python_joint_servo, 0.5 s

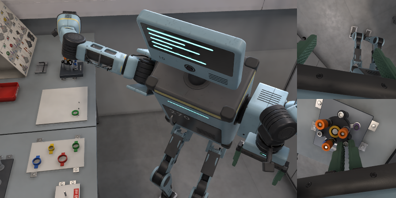R joints 149 65 71 72 82 96 57, -2 -783 85, 20 4 -98, -26 -96 -9, 9. L joints 31 128 30 129 -43 85 -133, 319 292 244, 0 0 -100, 0 -100 0, 110. Torso joints 367. Base. Camera 909 260 951, -65 -38 -66, -53 85 3
right.servo_j([2.607, 1.136, 1.240, 1.253, 1.434, 1.681, 0.997])
right.gripper.move(0.009)
left.servo_j([0.533, 2.237, 0.516, 2.255, -0.749, 1.488, -2.315])
left.gripper.move(0.110)
torso.move(0.367)
base.move(0.000, 0.000, 0.000)

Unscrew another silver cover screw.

right.servo_j([2.639, 1.141, 1.229, 1.230, 1.416, 1.672, 0.235])
right.gripper.move(0.000)
